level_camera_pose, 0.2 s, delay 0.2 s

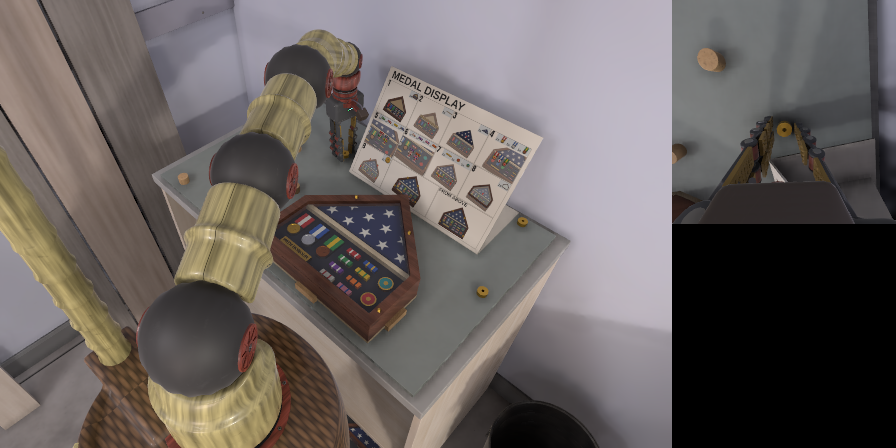R 21 869 1075, 1 100 0, 82 -1 58, 34. Base. Camera 909, 0 74 67, 100 0 0
R505717519501600500582499558034 B500500500

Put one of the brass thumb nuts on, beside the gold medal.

R505719519501600501582499558019
